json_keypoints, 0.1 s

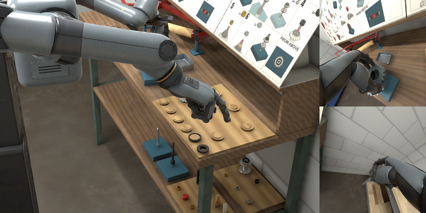R 378 -388 363, 9 -3 -100, 94 -34 9, 0, tips 35 77 95, 30 110 121, 6 40 65, -13 38 60. L 461 400 165, -1 -1 -100, -53 -85 2, 62, tips 17 -6 123, 27 -85 125, 6 -84 124, -13 -42 59. Base. Camera 53 -1368 1094, 19 81 -56, 97 -22 0
{"right": {"points": [367.7, -385.1, 482.7, 368.6, -385.0, 362.2, 387.3, -391.8, 364.0], "thumb": [34.7, 76.7, 94.5], "index": [29.5, 110.1, 120.6], "middle": [5.6, 39.9, 64.6], "ring": [-13.0, 37.5, 59.6]}, "left": {"points": [462.5, 401.8, 285.1, 439.8, 365.7, 165.7, 482.6, 435.1, 164.4], "thumb": [16.6, -6.1, 123.5], "index": [27.0, -84.8, 124.7], "middle": [5.6, -83.7, 124.2], "ring": [-13.5, -42.2, 58.7]}, "base": [0.0, 0.0, 0.000]}

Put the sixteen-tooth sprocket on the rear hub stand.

{"right": {"points": [367.5, -385.0, 482.7, 368.4, -384.9, 362.3, 387.1, -391.7, 364.1], "thumb": [34.8, 76.7, 94.5], "index": [29.4, 109.5, 120.3], "middle": [5.6, 39.9, 64.5], "ring": [-12.8, 37.6, 59.5]}, "left": {"points": [456.8, 413.9, 285.9, 439.2, 383.3, 166.5, 471.8, 441.7, 165.4], "thumb": [16.7, -12.1, 123.5], "index": [27.1, -82.0, 124.5], "middle": [5.6, -81.1, 124.4], "ring": [-13.4, -42.3, 58.7]}}
